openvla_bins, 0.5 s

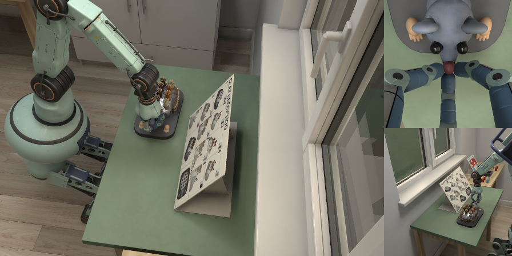R -156 -4 1451, -2 63 78, 76 51 -39, 6, tips 0 -14 146, 14 8 146, -3 2 144. Base. Camera 1210, 2 -63 -78

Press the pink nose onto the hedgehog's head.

128 128 127 128 128 128 27 128 120 130 135 134 130 122 131 130 128 128 128
